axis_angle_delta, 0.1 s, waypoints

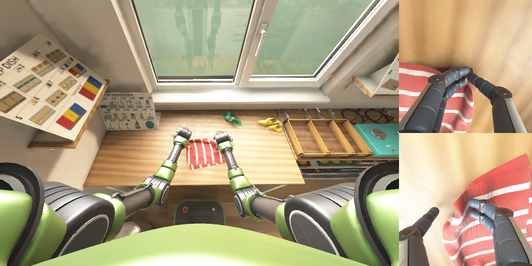R 548 -142 805, -2 0 -100, -99 11 2, 56, tips 0 -59 145, 12 14 146, -12 14 146. L 580 97 803, -2 0 -100, 99 10 -2, 0, tips 0 11 145, 12 -1 145, -12 0 146. Base. Head 0 58. Camera 102 0 1708, 53 0 -85, 0 -100 0

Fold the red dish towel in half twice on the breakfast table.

right position: 3.9 -0.7 0.0; rotation: -0.93 0.36 0.06 0.1; gripper: 5.6; thumb: 0.0 0.0 -0.1; index: 0.0 0.0 0.0; middle: 0.0 0.0 0.0
left position: 0.0 0.0 -0.1; rotation: 0.14 0.07 0.99 0.8; thumb: 0.0 -2.7 -1.6; index: 0.0 2.0 -1.2; middle: 0.0 2.3 -1.3
base: 0.0 0.0 0.0
head: 0.2 0.0
